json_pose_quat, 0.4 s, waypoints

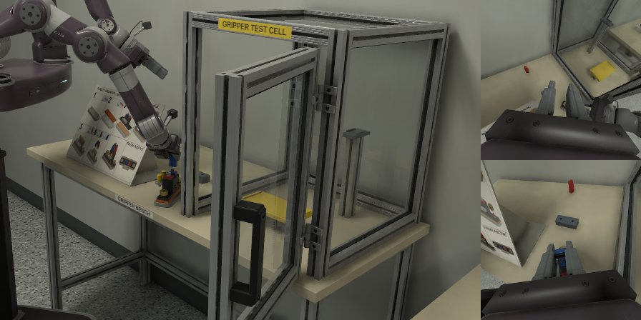R 506 79 142, 8 78 -62, 99 -11 -1, 21. L 443 174 384, 76 20 -62, 25 -97 0, 24. Base. Camera 965 -1600 711, -13 94 -32, 99 16 4
{"right": {"position": [0.506, 0.079, 0.142], "rotation": [0.294, -0.672, -0.598, -0.323], "gripper": 0.021}, "left": {"position": [0.443, 0.174, 0.384], "rotation": [0.056, -0.893, -0.113, -0.433], "gripper": 0.024}, "base": [0.000, 0.000, 0.000]}

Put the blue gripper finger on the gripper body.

{"right": {"position": [0.506, 0.074, 0.136], "rotation": [0.292, -0.671, -0.601, -0.320], "gripper": 0.000}}
